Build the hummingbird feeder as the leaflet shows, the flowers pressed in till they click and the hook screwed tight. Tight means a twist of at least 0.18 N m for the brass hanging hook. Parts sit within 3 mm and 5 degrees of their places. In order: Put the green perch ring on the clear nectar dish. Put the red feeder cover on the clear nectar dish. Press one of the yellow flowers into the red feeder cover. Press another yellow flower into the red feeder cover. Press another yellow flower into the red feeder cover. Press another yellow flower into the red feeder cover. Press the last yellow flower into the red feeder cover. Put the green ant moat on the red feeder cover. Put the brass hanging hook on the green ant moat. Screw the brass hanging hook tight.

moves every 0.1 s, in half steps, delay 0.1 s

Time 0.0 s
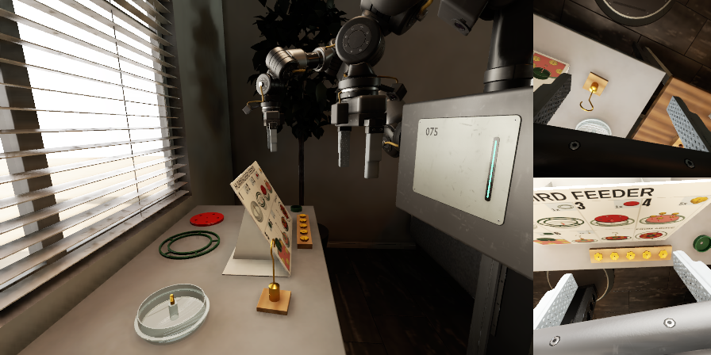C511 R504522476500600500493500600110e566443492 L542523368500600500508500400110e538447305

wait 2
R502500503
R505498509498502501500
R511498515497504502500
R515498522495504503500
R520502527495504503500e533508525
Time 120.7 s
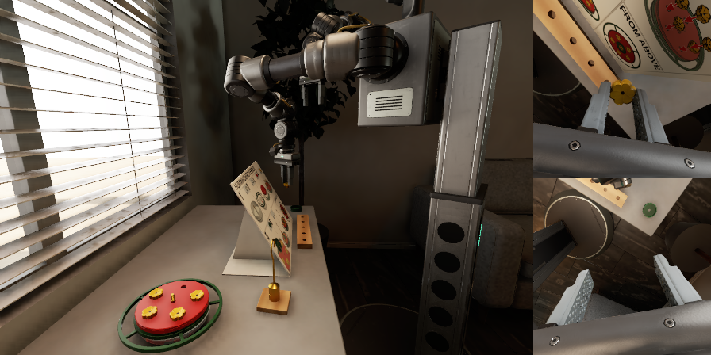C511 R548482516500600500439500579070e596397555 L517558500500600500441500581027e481462463

L425408469
L422412465
L421418458
L419426448
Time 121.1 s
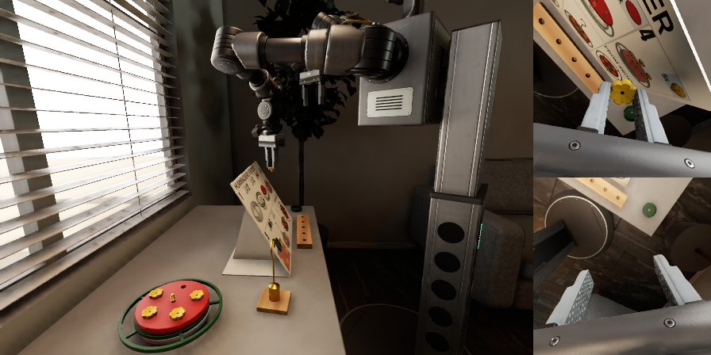C511 R548482516500600500439500579070e596397555 L502540494500600500441500581027e476447447

L417434439e490452404
L417446429e499446403
L421460423e501458402
L424474416e501482402
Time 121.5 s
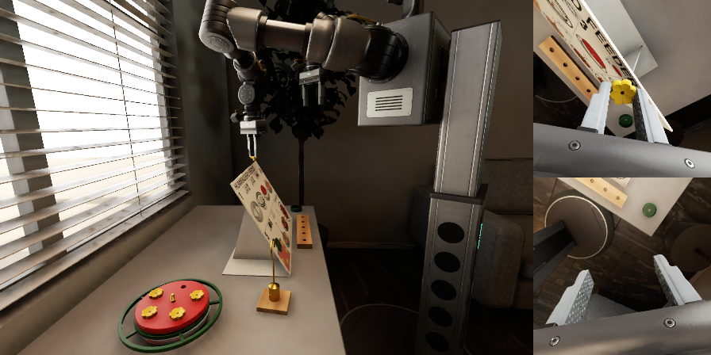C511 R548482516500600500439500579070e596397555 L486528481501600500441500581027e474437428

L425486410e501500400
L430496407e505508403
L429500405e508514406
L429502403e512518408
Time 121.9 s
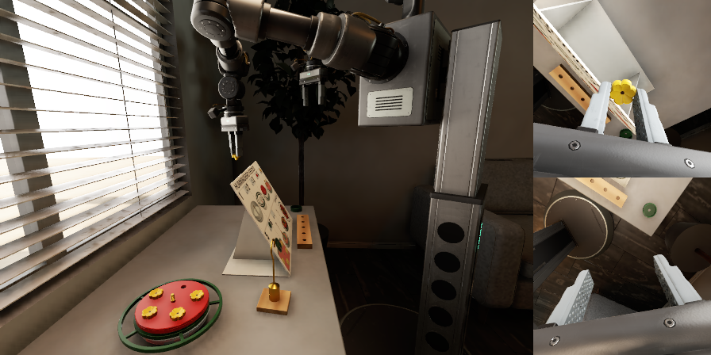C511 R548482516500600500439500579070e596397555 L472525463501600500441500581027e474435408

L430504399e515520411
L435510396e518524416
L439520395e519530422
L445534396e520536429
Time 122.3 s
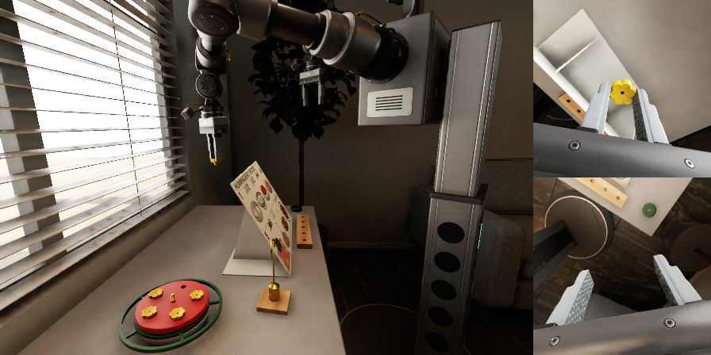C511 R548482516500600500439500579070e596397555 L458526443501600500441500581027e477439391

L451544397e521540433
L460556401
L471562408
L481574410
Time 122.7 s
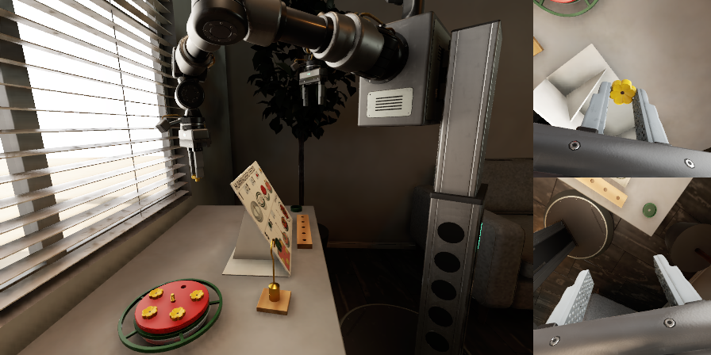C511 R548482516500600500439500579070e596397555 L449536423501600500441500581027e481447377

L492586416
Re500500500 L499594420e523552458
L504594423e521550462
Re502500498 L505594421e522544466
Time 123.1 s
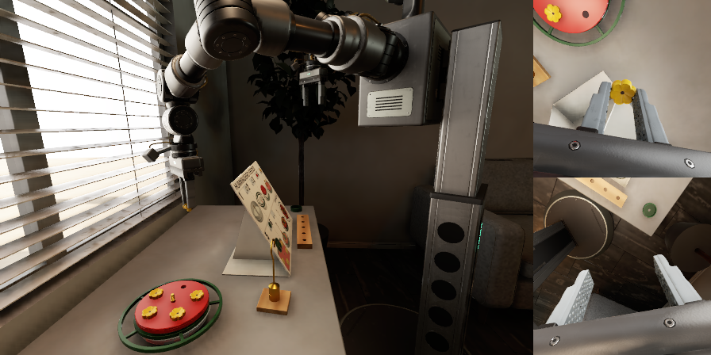C511 R548482516500600500439500579070e596397555 L447553407501600500441501581027e485456369

L502590425e514530481
L502588425e510524490
L502588425e505528495
L502580433
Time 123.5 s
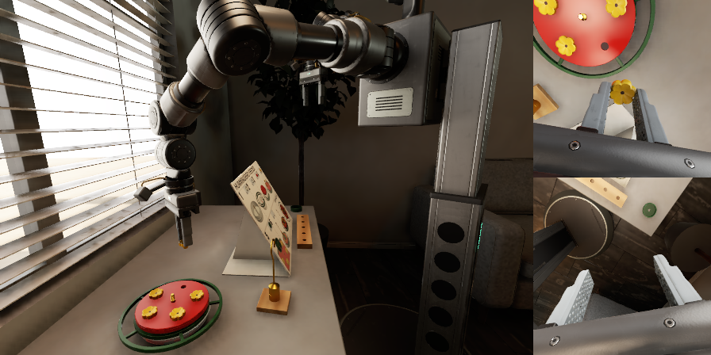C511 R548482516500600500439500579070e596397555 L448573390501600500441501581027e488464365

L502566445
L499542465
L500520484
hold
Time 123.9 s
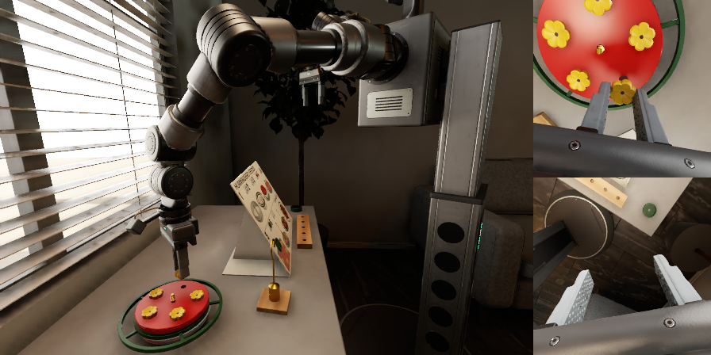C511 R548482516500600500439500579070e596397555 L448583382501600500441500581027e488467366

hold
hold
L501516504
L501532506
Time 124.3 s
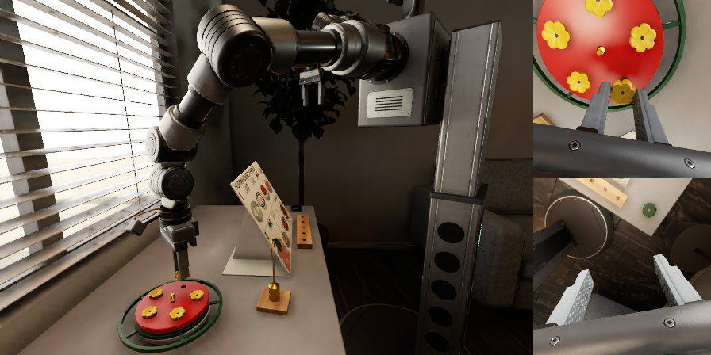C511 R548482516500600500439500579070e596397555 L448584382500600500441500581027e487468366

L501536506
L499528504
L500522502
L502518500
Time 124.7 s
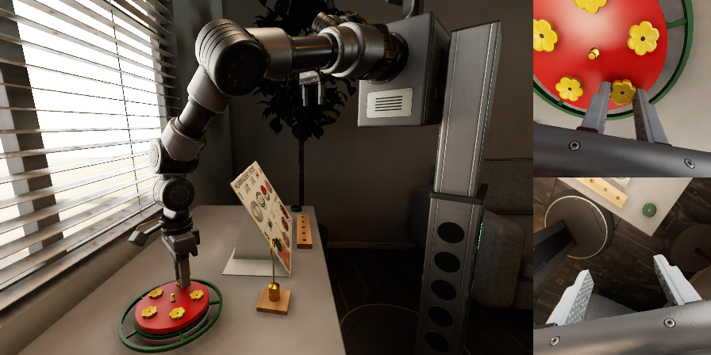C511 R548482516500600500439500579070e596397555 L448590383500600500441500581027e486471370

L500512500
L500506500
L502500500
L502494500
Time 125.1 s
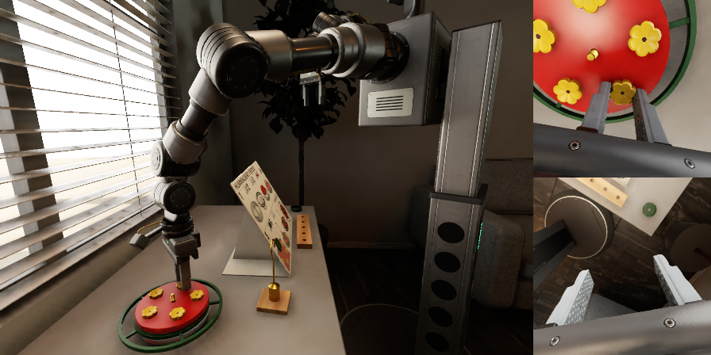C511 R548482516500600500439500579070e596397555 L448591383500600500441500581027e485472371

hold
hold
L502494500
hold
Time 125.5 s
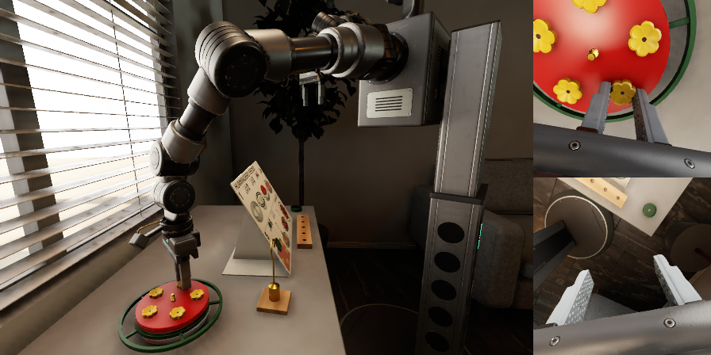C511 R548482516500600500439500579070e596397555 L448590383500600500441500581027e485472370

L500498500
hold
L500502500
L500504500
